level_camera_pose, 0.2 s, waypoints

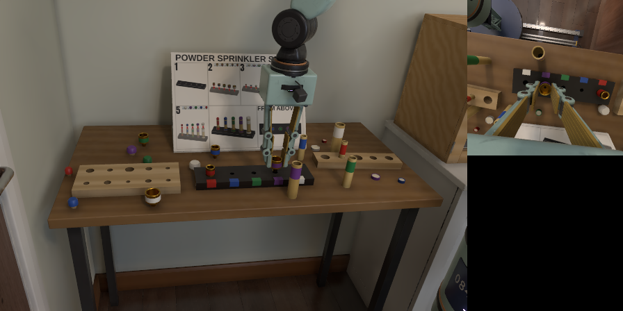R 147 497 905, -1 100 0, -99 0 -17, 32. Base. Camera 1368, 3 48 87, 100 -6 0
R537624476499600500401500483032 B500500500

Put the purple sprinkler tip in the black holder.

R537627476500600500402500482022 B499500500
